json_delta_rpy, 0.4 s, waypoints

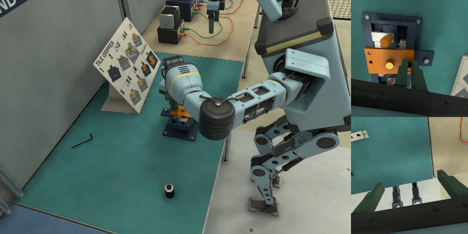R 410 -139 256, 0 0 -100, 0 -100 0, 110. L 487 277 93, 7 -1 -100, 98 -16 7, 9. Base. Camera 176 1073 880, 26 -66 -70, -95 -30 -7

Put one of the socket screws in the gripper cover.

{"right": {"position": {"x": -0.3, "y": -0.4, "z": -0.1}, "rotation": {"roll": 0.0, "pitch": 0.1, "yaw": 0.0}}, "left": {"position": {"x": 0.9, "y": -0.8, "z": 0.0}, "rotation": {"roll": 0.2, "pitch": 0.1, "yaw": -49.6}, "grip": 0.00}, "base": {"forward": -0.1, "left": 0.0, "turn_left": 0.0}}
